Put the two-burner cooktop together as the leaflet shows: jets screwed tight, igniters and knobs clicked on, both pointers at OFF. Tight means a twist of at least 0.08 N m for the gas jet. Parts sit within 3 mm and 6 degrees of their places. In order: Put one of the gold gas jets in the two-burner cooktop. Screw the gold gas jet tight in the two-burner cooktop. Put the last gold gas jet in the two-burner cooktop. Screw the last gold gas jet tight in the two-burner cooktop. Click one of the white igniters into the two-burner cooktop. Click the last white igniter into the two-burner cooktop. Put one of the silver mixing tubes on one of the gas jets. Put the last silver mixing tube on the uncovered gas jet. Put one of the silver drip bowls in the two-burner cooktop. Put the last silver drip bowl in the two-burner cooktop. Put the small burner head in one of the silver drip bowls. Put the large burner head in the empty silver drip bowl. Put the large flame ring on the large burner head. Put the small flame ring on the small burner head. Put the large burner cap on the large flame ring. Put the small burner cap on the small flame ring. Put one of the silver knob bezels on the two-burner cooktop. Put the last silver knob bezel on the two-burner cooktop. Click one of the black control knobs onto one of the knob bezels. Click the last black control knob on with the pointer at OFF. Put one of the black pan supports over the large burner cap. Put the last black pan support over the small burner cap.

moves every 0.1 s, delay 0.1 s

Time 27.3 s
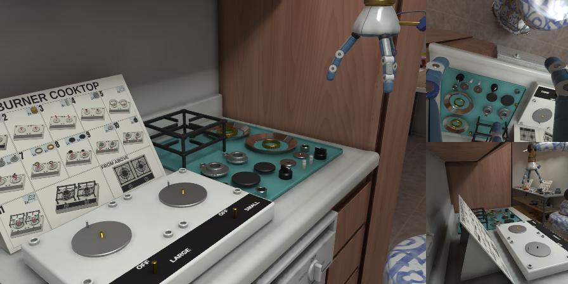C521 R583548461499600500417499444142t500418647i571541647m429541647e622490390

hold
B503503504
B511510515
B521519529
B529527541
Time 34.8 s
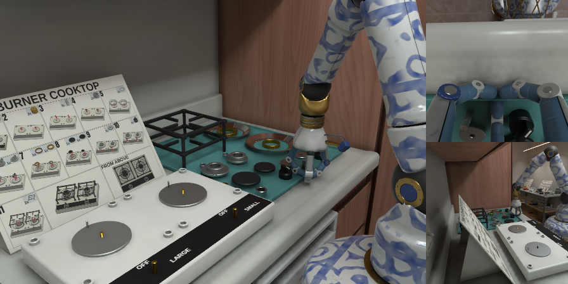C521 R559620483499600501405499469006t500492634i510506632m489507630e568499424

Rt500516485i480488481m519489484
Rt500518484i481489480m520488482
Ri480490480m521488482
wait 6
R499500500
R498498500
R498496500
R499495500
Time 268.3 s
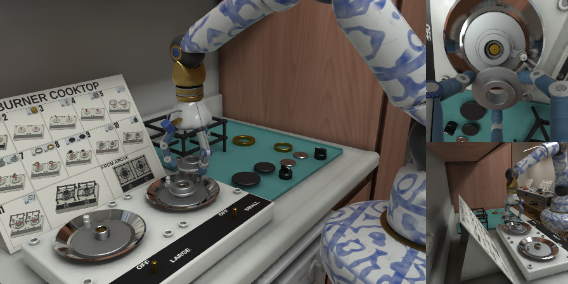C521 R482593450501600502447499585070t500458647i537522647m462522646e542495407

R468492457e490508483
R468491457
R467491456
R467491457500499501500
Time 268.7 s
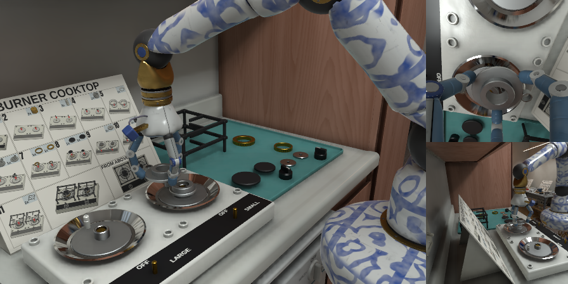C521 R468590431501600501447499585070t500458647i537522647m462522646e538500400

R466492457
R466494456i492494499
R468498456499500500500
R474511463
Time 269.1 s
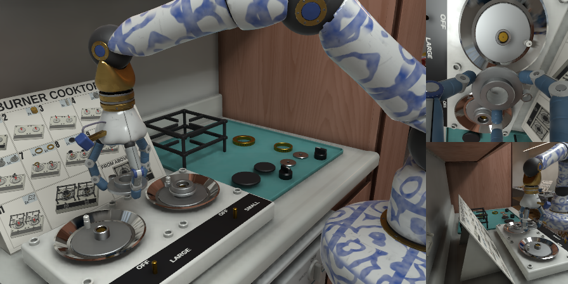C521 R453587412501600502447499585070t500458647i538521647m462522646e530508394

R481523473
R490524486
R496519496
R499511500
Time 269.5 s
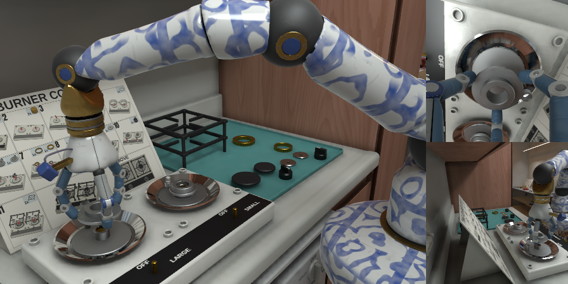C521 R446595402501600501447500585070t500458647i538521647m462522646e525516391

hold
hold
hold
hold
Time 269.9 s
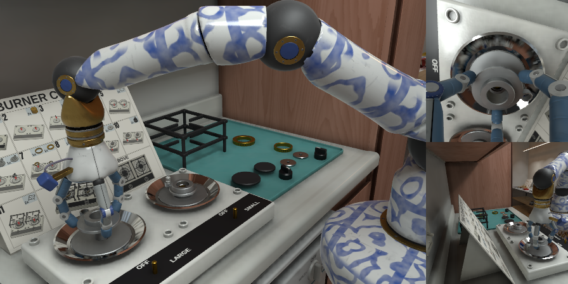C521 R446597402501600501447500585070t500458647i538521647m462522646e525516391

hold
R500503501
R500507502500501500500
R500509501
R500509500
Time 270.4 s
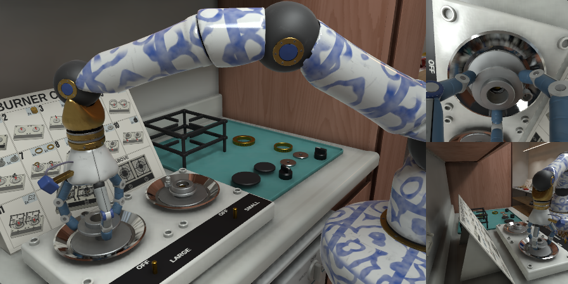C521 R446600403501600501447500585070t500458647i538521647m462522646e524517391

R500509500
R500509500
hold
hold
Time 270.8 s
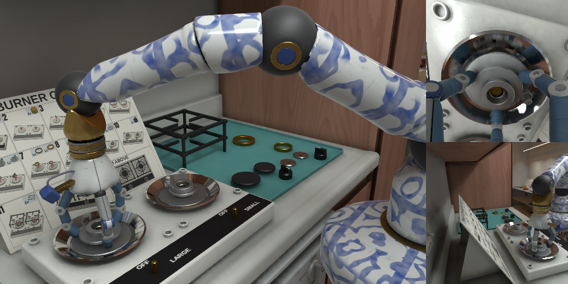C521 R446603402501600501447500585070t500457647i538521647m462522646e523518391

R501500500
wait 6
Ri491495498m509496499
hold
hold
Rt500503499i495498499m504498499
Rt500499500i500500501m500499500
R500499500i501500500m499500500
R501496501t500498500i501501500m499501500
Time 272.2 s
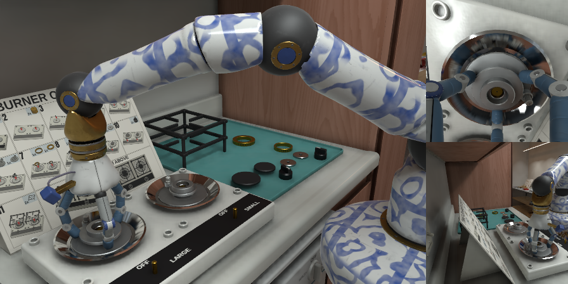C521 R446603402501600501447500585073t500456647i539522647m461523647e524518391

R501487501t500498500i502501500m498501500
R503478505t500499500i500500499m499500500
R511476518t500495500i504502500m496502500
R520479533500499500500m497502500e515478509
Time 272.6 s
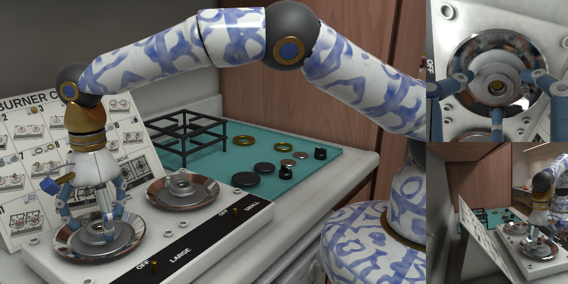C521 R447597404501600501447500585076t500455647i540523647m460523647e526513393

R524486543500498500500i503502500
R524493546500498500500
R525496548500498499500
R525496548500498499500
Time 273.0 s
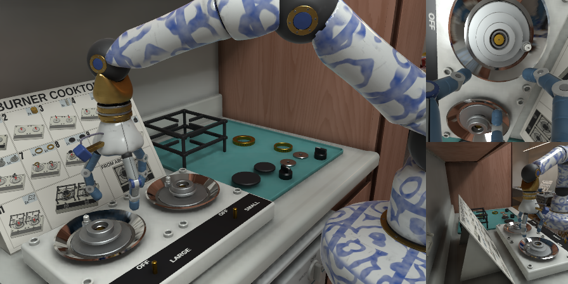C521 R457592423500600501445499584083t500450647i543525647m457525647e533505400

R526496547501497500500
R527496547501497500500
R528495547500497499500
R527495548500497499500
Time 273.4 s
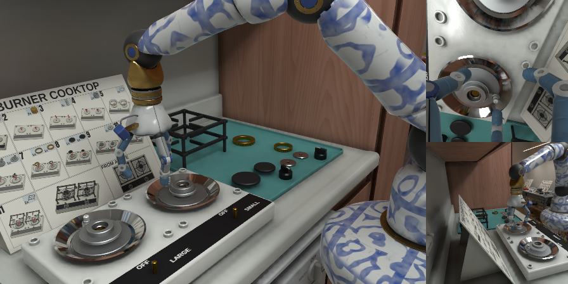C521 R468590443500600501442499581083t500450647i543525647m457525647e538500408

R526495547500497500500
R526495547500497500500e506498518
R526496548501497499500
R525497547501497499500
